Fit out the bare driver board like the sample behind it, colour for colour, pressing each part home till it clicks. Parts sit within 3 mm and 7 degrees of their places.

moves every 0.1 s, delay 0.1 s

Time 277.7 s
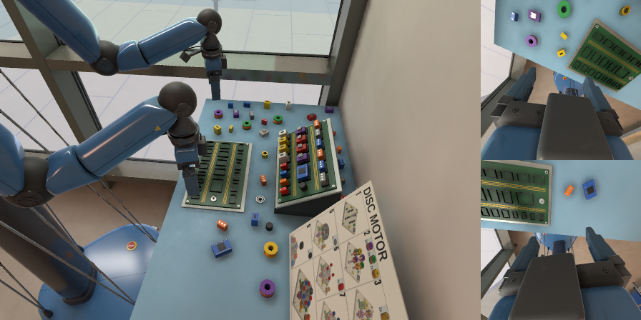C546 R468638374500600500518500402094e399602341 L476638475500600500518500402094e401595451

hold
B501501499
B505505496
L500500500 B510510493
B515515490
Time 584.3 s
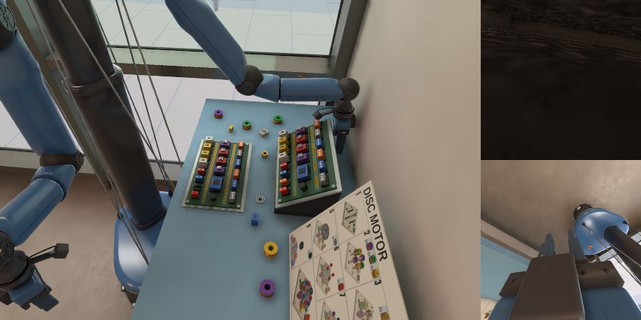C546 R386675312500600500429500570030e378637389 L590683455509600499485500401094e505620463

hold
hold
L500500500500500500497
L500500500500500500497
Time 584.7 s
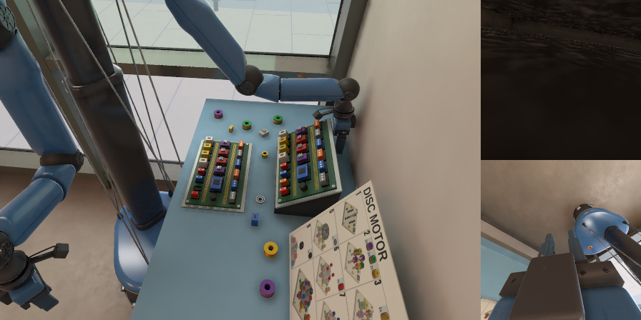C546 R386675312500600500429500570030e378637389 L590683455509600499485500401091e505620463

L500500500500500500497
L500500500500500500497
L500500500500500500497
L500500500500500500497
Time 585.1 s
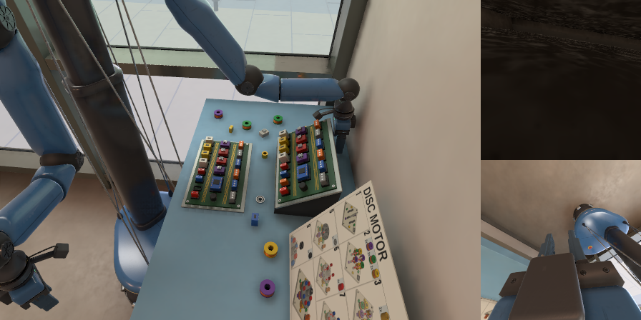C546 R386675312500600500429500570030e378637389 L590683455509600499485500401085e505620463

L500499500500500500497
L500499500500500500497
L500500500500500500497
L500500500500500500497
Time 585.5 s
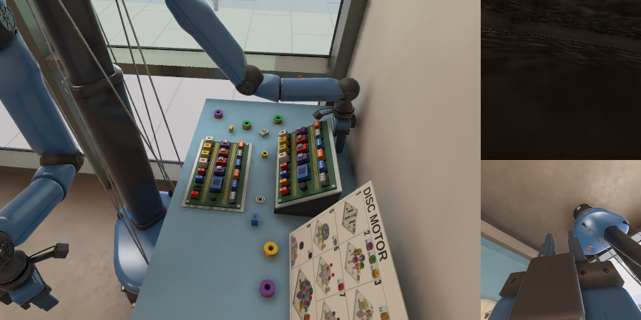C546 R386676312500600500429500570030e378637389 L590683455509600499485500401079e506620463

L500500500500500500497
L500500500500500500497
L500500501500500500497
L500499501500500500497
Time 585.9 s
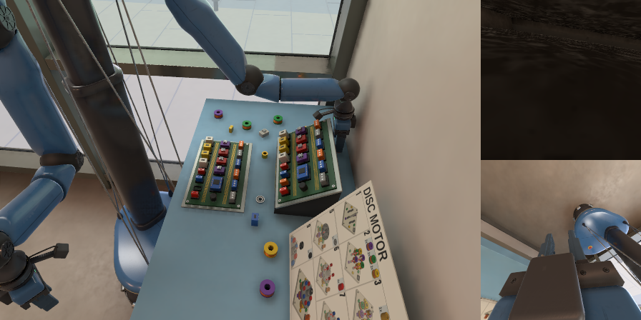C546 R386676312500600500429500570030e378637389 L590683455509600499485500401073e506620463

L500499500500500500497
L500500500500500500497
L499500500500500500497
L499500500500500500497
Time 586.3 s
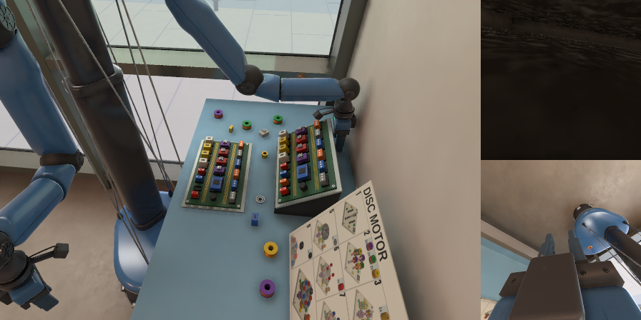C546 R386676312500600500429500570030e378637389 L590683455509600499485500401067e506620463

L500500500500500500497
L500500500500500500497
L500499500500500500497
L500500500500500500497
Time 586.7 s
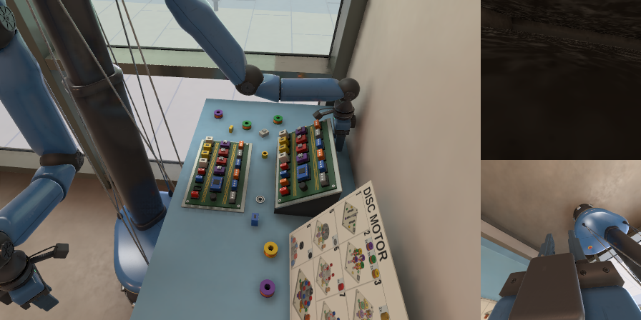C546 R386676312500600500429500570030e378637389 L590683455509600499485500401061e506620463

L500500500500500500497
L500500500500500500497
L500499500500500500497
L500499500500500500497
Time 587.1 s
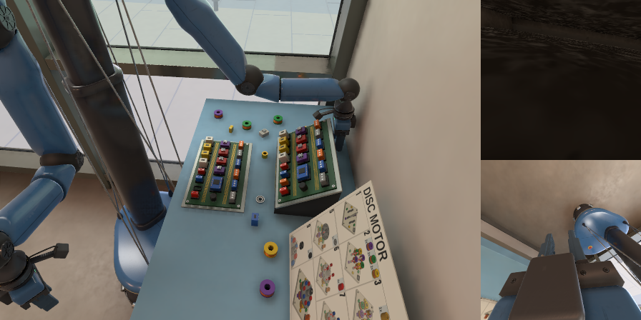C546 R386676312500600500429500570030e378637389 L590683455509600499485500401055e506620463

L500500500500500500497
L500500500500500500497
L500500500500500500497
L500499500500500500497
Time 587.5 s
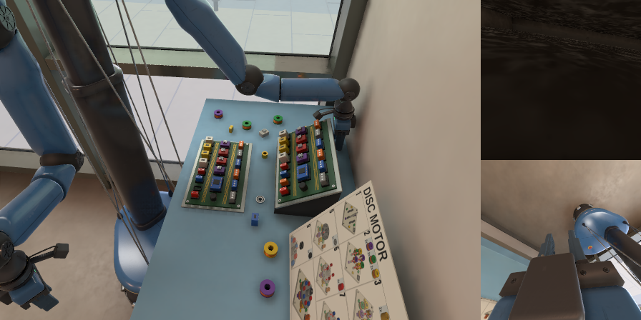C546 R386676312500600500429500570030e378637389 L590683455509600499485500401049e506620463

L500499500500500500497
L500500500500500499497
L500500500500500500497
L499500500500500500497
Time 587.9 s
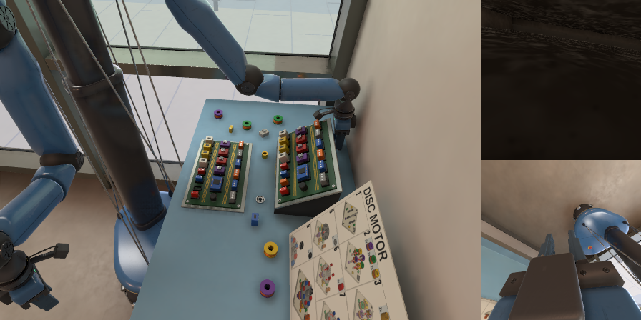C546 R386676312500600500429500570030e378637389 L590683455509600499485500401043e505620463

L500500500500500500497
L500500500500500500497
L500499500500500500497
L499500500500500500497
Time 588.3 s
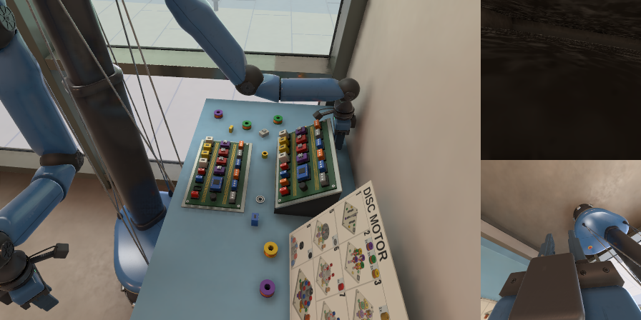C546 R386676312500600500429500570030e378637389 L590683455509600499485500401037e506620463

L500500500500500500497
L500500500500500500497
L500499500500500500497
L500500500500500500497
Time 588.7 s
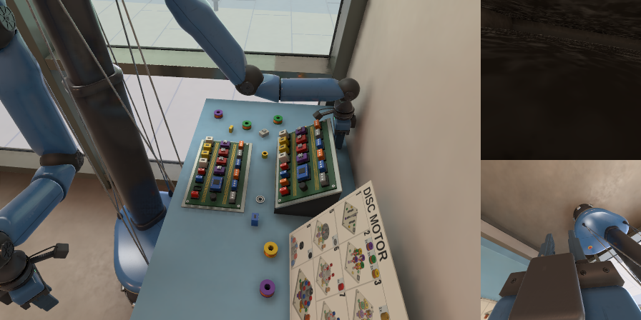C546 R386676312500600500429500570030e378637389 L590683455509600499485500401031e506620463

L500500500500500500497
L500500501500500500497
L500499501500500500497
L500499500500500500497
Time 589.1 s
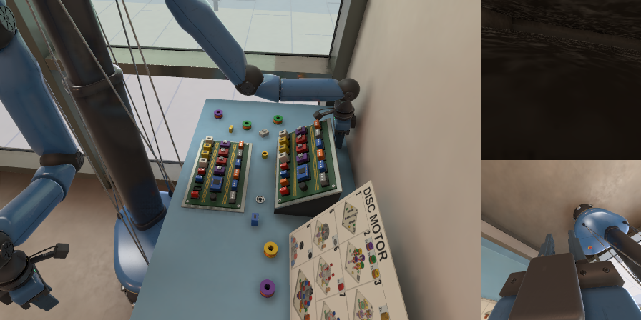C546 R386676312500600500429500570030e378637389 L590683455509600499485500401025e506620463

L500500500500500500497
L500500500500500500497
hold
hold
L500500500500500500490
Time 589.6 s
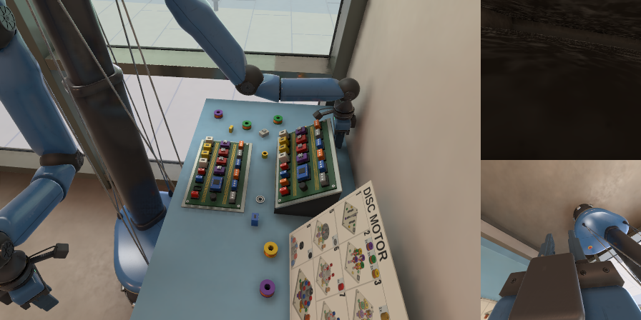C546 R386676312500600500429500570030e378637389 L590683455509600499485500401022e506620463

L500500500500500500490
L500500500500500500490
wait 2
R500498500 L500498500
R500493500e500494499 L500493500e499495500
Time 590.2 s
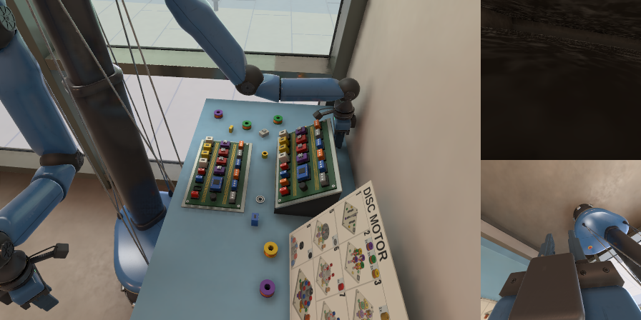C546 R386675312500600500429500570030e378637389 L590683455509600499485500401021e506620463

R500486500e500486500 L499486500e499487500
R500480500e500480500 L499480500e499481500
R500475500e500479499 L499475500e500479500
R500474500e500479498 L500474500e500479500
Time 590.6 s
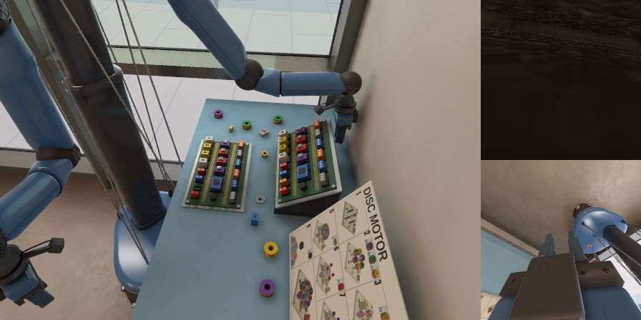C546 R386668312500600500429500570030e378632389 L590676455509600499485500401021e505615463

R500477500e500480499 L500477500e500480500
R500480500e500480500 L500480500e500480500
R500480500e500480500 L500481500e500480500
R500481500e500480500 L500481500e500480500
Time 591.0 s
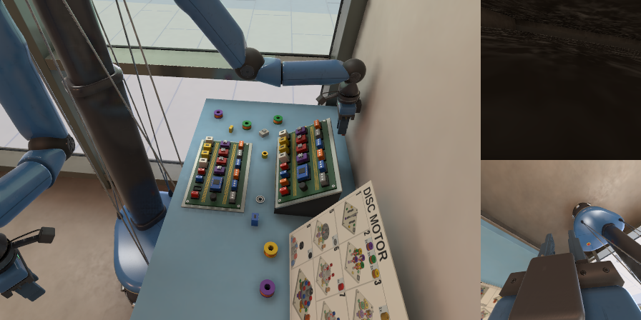C546 R386658312500600500429500570030e378623389 L590666455509600499485500401021e505606463

R499480500e500480500 L500479500e500480500
R499479500e500480500 L500479500e500480500
R500480500e500480500 L500480500e500480500
R500481500e500480500 L500481500e500480500
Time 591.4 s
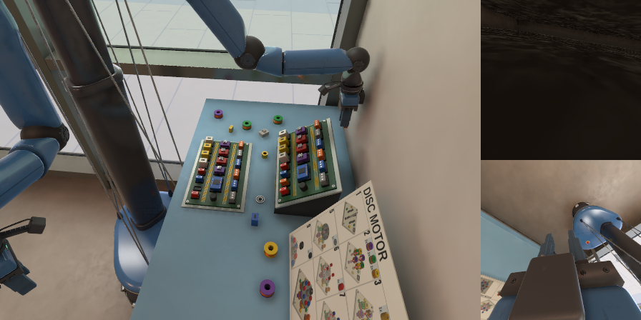C546 R386649312500600500429500570030e378614388 L590657455509600499485500401021e505597463

R500483500e500480501 L500482500e500480500
R500488500e500481502 L500488500e500481500
R500495501 L500495501
hold
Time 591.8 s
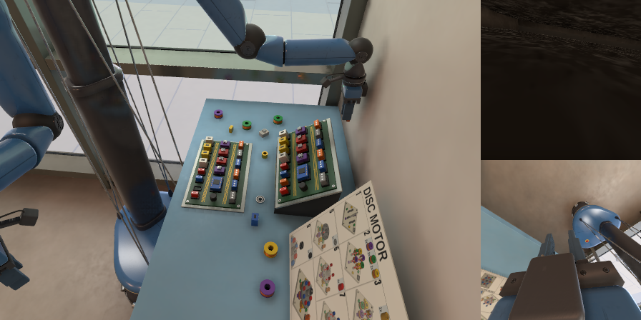C546 R386643312500600500429500570030e378605389 L590651455509600499485500401021e506588463

L500499500
hold
hold
L498495500
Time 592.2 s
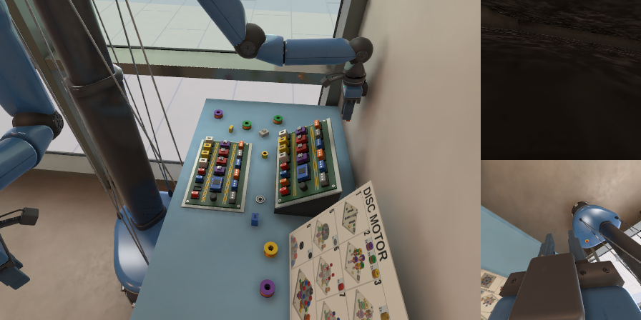C546 R386643312500600500429500570030e378605389 L590651455509600499485500401021e505588463

L497490499
L495486498
L493482497
L489479496
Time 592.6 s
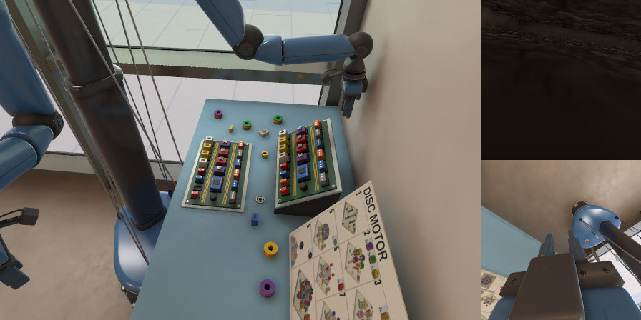C546 R386643312500600500429500570030e378605389 L589646454509600499485500401021e504589463

L484479494
L475484491500501500500
L468489487500502500500
L464495485500505501500
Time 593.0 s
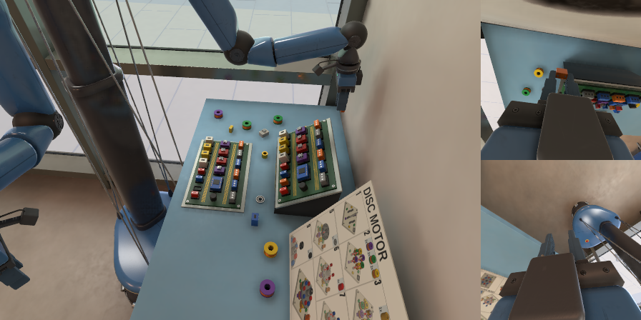C546 R386643312500600500429500570030e378605389 L580638451510600499484501401021e498593462

L463499484500508501500
L464502484500510501500
L465502485500511500500
L464503484500512500500
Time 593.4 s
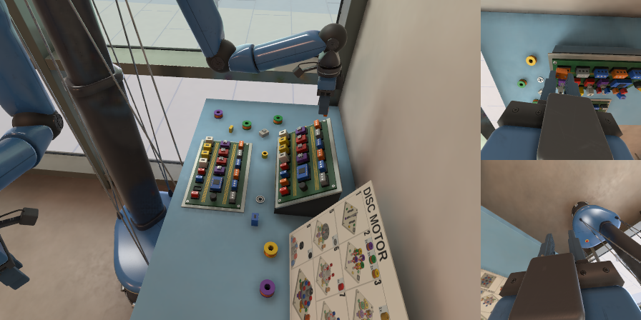C546 R386643312500600500429500570030e378605389 L564638443509600498471501404021e485599462

L463504483500513501500
L464505483500513501500
L464506484499513501500
L464508484499514500500
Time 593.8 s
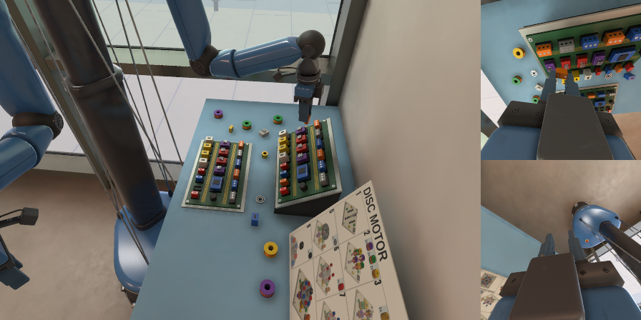C546 R386643312500600500429500570030e378605389 L548640436508600496453501412021e472603462

L464508483500515500500
L465508483500515501500
L466509482500515501500
L465510482500515500500
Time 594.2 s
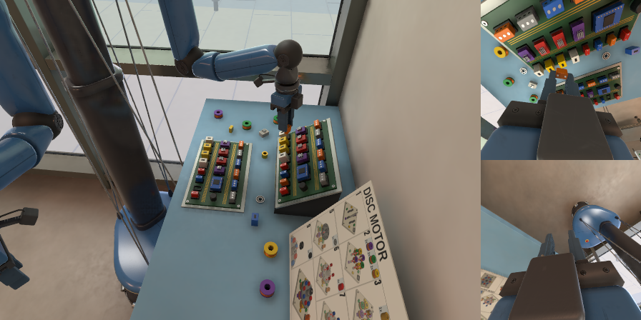C546 R386643312500600500429500570030e378605389 L532643429507600495435500424021e460605465

L464510483500516500500
L464509484500516500500
L464509485500516500500
L464510486499515501500
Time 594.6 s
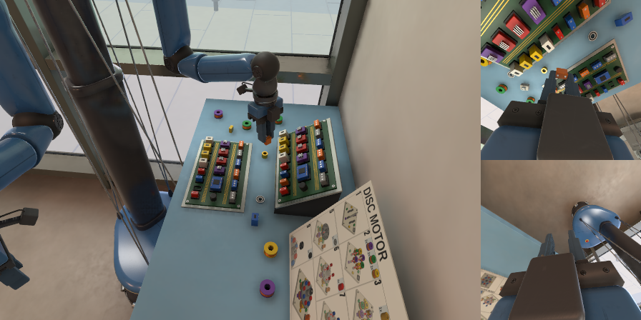C546 R386643312500600500429500570030e378605389 L517648421506600494418502442021e451605470

L464511485499515501500
L464511486500516500500
L463511487500515500500
L462511488500514501500
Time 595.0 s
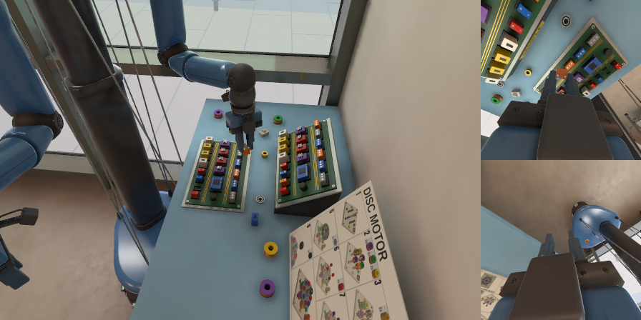C546 R386643312500600500429500570030e378605389 L500653415505600493407502463021e445604477

L463510488499514501500
L464511487499514501500
L465512487500514501500
L466513488500513500500
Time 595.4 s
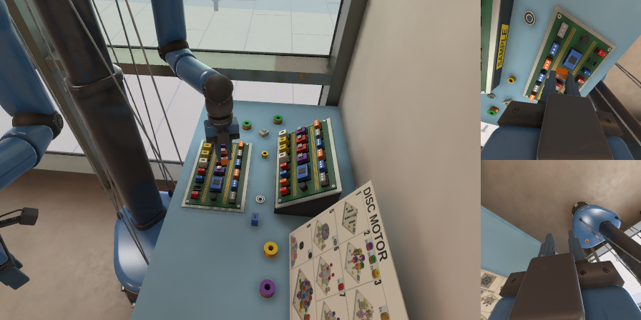C546 R386643312500600500429500570030e378605389 L484657409502600492401501484021e444603483

L467514490500511500500
L469514492499509501500
L472514494499508501500
L478516495500507501500
